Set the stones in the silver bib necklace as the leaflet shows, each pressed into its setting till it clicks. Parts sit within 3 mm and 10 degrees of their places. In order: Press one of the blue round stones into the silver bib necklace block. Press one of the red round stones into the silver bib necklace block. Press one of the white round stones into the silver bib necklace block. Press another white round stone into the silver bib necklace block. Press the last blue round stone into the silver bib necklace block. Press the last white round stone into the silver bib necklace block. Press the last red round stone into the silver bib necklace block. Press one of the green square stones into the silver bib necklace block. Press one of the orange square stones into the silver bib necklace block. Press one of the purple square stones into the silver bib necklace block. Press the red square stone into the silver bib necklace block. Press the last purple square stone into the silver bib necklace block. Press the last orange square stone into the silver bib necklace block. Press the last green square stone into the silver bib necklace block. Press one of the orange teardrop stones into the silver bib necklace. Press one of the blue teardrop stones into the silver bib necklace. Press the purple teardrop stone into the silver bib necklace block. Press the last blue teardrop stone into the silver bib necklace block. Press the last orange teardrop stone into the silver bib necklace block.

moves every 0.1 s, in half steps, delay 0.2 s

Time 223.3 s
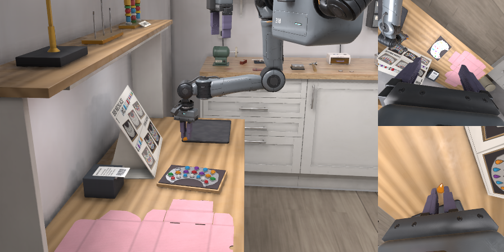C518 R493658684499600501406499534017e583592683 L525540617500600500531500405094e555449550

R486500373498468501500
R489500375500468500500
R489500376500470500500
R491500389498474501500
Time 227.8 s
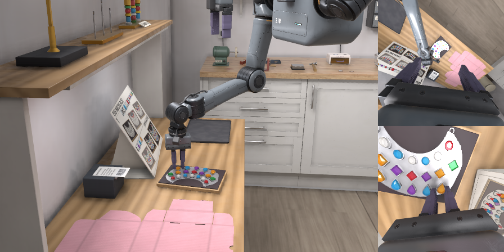C518 R487665624500600500401500484021e560590673 L525540617500600500531500405094e555449550

R507470511500502500500
R517468524500504500539
R533470547500510500500
R547474568500514500500
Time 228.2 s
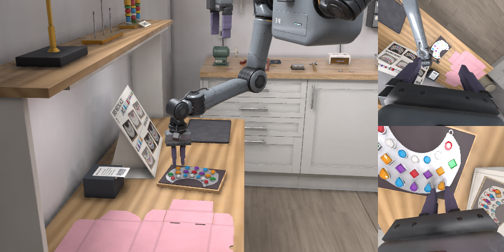C518 R487662624499600500401499484021e562591674 L525540617500600500531500405094e555449550

R559476581502516499500
R565474586502516499500
R566472590500518500500
R564472590500518500500
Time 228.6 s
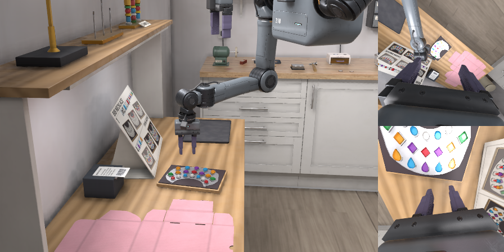C518 R497655638499600500400499494046e576592683 L525540617500600500531500405094e555449550

R555474580500514500500
R542476565500512500500
R531482546501510498500
R521490532501506498500
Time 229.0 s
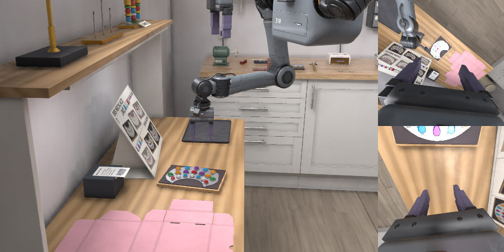C518 R511648657499600500400499506060e596590691 L525540617500600500531500405094e555449550

R511496518
R504500507500502500500
hold
R500500500
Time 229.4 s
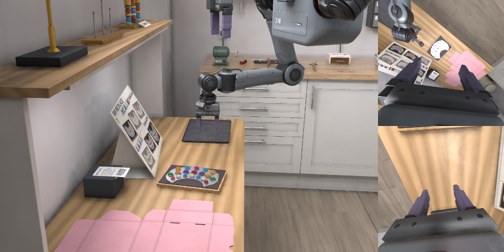C518 R516645664500600500401500511060e603588692 L525540617500600500531500405094e555449550

hold
hold
hold
hold
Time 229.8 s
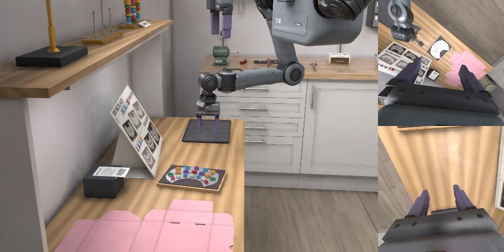C518 R516645665499600500401499512060e603588692 L525540617500600500531500405094e555449550

hold
hold
hold
hold
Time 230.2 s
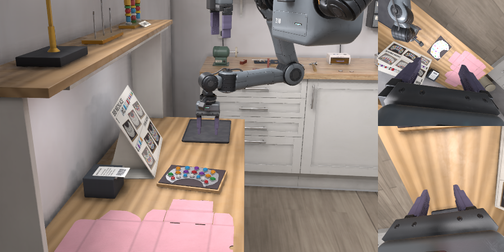C518 R516646665500600500401500512060e603588692 L525540617500600500531500405094e555449550

done
